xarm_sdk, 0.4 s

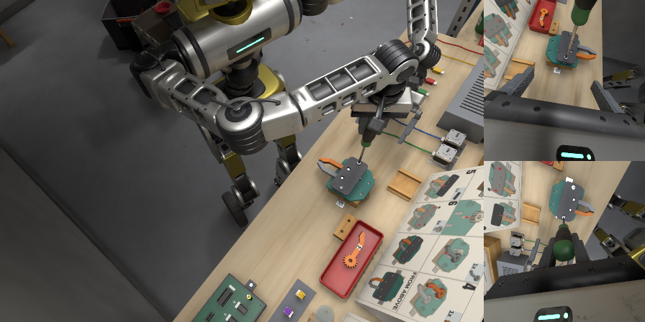R 392 141 227, -1 0 -100, -62 -78 1, 29. L 363 224 119, 26 -72 -65, -94 -34 0, 110. Base. Camera 661 -258 881, -49 14 -86, 50 85 -15
right.set_servo_cartesian([391.6, 140.6, 227.1, 179.6, 0.6, -38.6])
right.set_gripper_position(225)
left.set_servo_cartesian([363.3, 224.3, 119.0, -180.0, -49.6, -70.0])
left.set_gripper_position(850)
base.move(0.0, 0.0, 0.0)

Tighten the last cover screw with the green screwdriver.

right.set_servo_cartesian([393.2, 141.2, 223.0, 179.6, 0.6, -88.4])
right.set_gripper_position(0)
left.set_servo_cartesian([363.8, 224.6, 118.9, -180.0, -49.6, -70.0])
base.move(-0.2, 0.0, 0.0)
